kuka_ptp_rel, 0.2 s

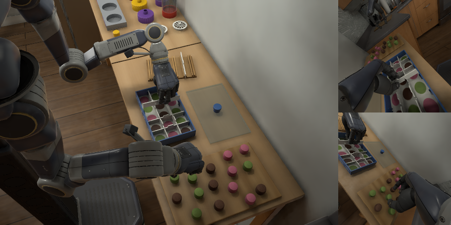R joints -4 2 33 123 28 -98 -42, 378 -260 163, 0 0 -100, 92 39 0, 18, tips 15 24 124, 15 70 125, 6 43 74, -10 40 66, -21 39 60. L joints -6 15 4 86 41 -96 -76, 415 67 70, -5 -8 -100, -9 99 -8, 1, tips 15 -38 124, 24 -53 126, 7 -54 126, -10 -41 64, -21 -39 57. Torso joints 726. Base. Camera 249 -578 852, 18 59 -79, 96 -29 0

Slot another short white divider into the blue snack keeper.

R: GRIP(17.9)
L: PTP_REL {A1 -0.01, A2 -0.04, A3 -0.01, A4 -0.36, A5 -0.02, A6 0.31, A7 -0.24}
L: GRIP(0.0)
